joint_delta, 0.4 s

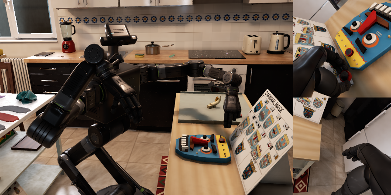R joints 89 67 -28 118 -96 115 -139, 380 -349 291, 0 0 -100, 100 0 0, 96, tips 15 -12 123, 21 106 124, 4 106 125, -13 107 122, -28 104 102. L joints 99 45 -92 78 116 -62 -41, 569 183 82, -1 0 -100, -37 93 1, 22, tips 15 -28 124, 24 -64 125, 7 -65 125, -10 -42 56, -22 -41 51. Torso joints 219. Base. Camera 915 -985 651, -54 77 -34, 82 57 -3

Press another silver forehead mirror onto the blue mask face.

R503498500500501502502500 L502356482441453561618485t501492497i499505499m500505498r500500500l501501501 B500500500
